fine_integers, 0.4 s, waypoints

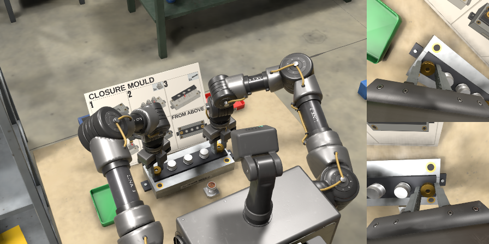R 533 -174 929, 0 0 -100, 16 -99 0, 33. L 543 66 930, 0 0 -100, 36 -93 0, 33. Base. Camera -491 430 2299, 63 -29 -72, -44 -90 -3
53326,-17380,92918,31301,2552,-19,3271,54269,6646,92955,30871,5765,39,3292,0,0,0

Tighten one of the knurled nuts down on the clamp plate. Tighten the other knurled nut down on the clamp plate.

53326,-17404,92899,31407,315,-30,127,54177,6649,92938,30933,5478,24,81,3,-1,3
